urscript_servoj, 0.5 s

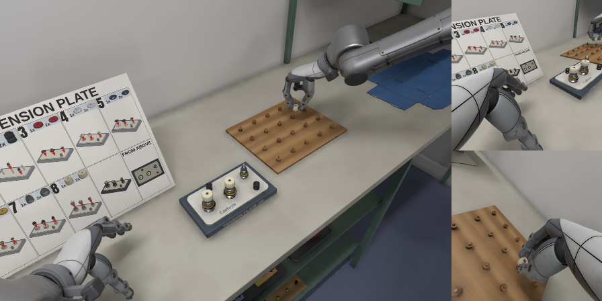R joints 93 92 -121 108 72 -20 37, 625 -495 73, 1 0 -100, 98 21 1, 10, tips 16 38 134, 26 63 136, 7 64 135, -11 46 62. L joints 62 75 -72 117 -106 26 -134, 532 126 79, -6 -45 -89, -91 40 -15, 104, tips 9 10 133, 25 -112 135, 6 -113 135, -11 -113 131. Torso joints 683. Base. Camera 189 160 601, 56 -47 -68, -67 -74 -4
servoj([1.6309, 1.6073, -2.1109, 1.8935, 1.2541, -0.3505, 0.6451]) # right
rq_move(231) # right
set_thumb([0.016, 0.038, 0.134]) # right
set_index([0.026, 0.063, 0.136]) # right
set_middle([0.007, 0.064, 0.135]) # right
set_ring([-0.011, 0.046, 0.062]) # right
servoj([1.0886, 1.3038, -1.2606, 2.0421, -1.8566, 0.4492, -2.3315]) # left
rq_move(0) # left
set_thumb([0.009, 0.010, 0.133]) # left
set_index([0.025, -0.112, 0.135]) # left
set_middle([0.006, -0.113, 0.135]) # left
set_ring([-0.011, -0.113, 0.131]) # left
set_torso([0.683])
set_base([0.000, 0.000, 0.0000])

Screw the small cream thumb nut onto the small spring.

servoj([1.6684, 1.5865, -2.0208, 1.8607, 1.8764, -0.4241, -0.1453]) # right
rq_move(255) # right
set_thumb([0.016, 0.045, 0.133]) # right
set_index([0.025, 0.060, 0.134]) # right
set_middle([0.007, 0.060, 0.134]) # right
servoj([1.0884, 1.3036, -1.2603, 2.0424, -1.8582, 0.4501, -2.3300]) # left
